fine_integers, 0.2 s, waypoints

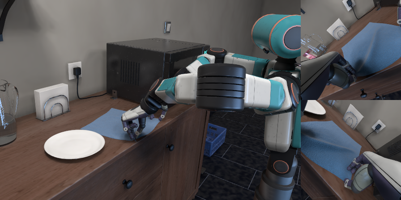R 520 126 15, 0 0 -100, 98 18 0, 24, tips 15 28 122, 24 67 123, 6 67 123, -9 31 78, -18 32 70. L 485 344 25, 0 0 -100, -98 -18 0, 0, tips 17 -40 122, 23 -55 121, 8 -50 124, -8 -29 64, -17 -31 56. Camera -11 1028 469, 50 -80 -34, -83 -55 6
51993,12647,1524,20073,24130,-17,2406,1504,2817,12215,2381,6738,12269,607,6708,12283,-883,3138,7843,-1829,3186,7048,48494,34383,2516,-24094,20086,-11,0,1713,-3956,12212,2275,-5461,12109,809,-4961,12403,-763,-2890,6408,-1688,-3099,5647

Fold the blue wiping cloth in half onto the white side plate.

51953,12618,1237,20080,24135,-51,1580,1505,3317,12215,2381,6516,12269,607,6208,12283,-912,3117,7756,-1761,3198,7055,48523,34388,2500,-24094,20091,-7,0,1666,-5346,11626,2266,-5408,12122,587,-4125,11996,-798,-2833,6271,-1621,-3088,5783
